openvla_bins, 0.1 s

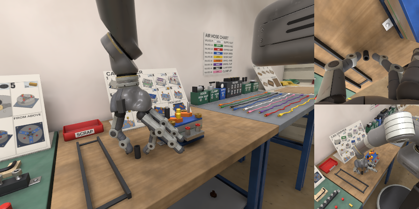R -58 123 413, 11 97 20, 97 -6 -22, 31, tips 0 -28 175, 30 125 157, 0 26 178, -30 125 157. Base. Camera 241, -6 -97 -22

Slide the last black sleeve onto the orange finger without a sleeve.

128 128 128 128 128 128 39 128 130 128 128 128 128 128 126 128 128 128 128 128 128 128
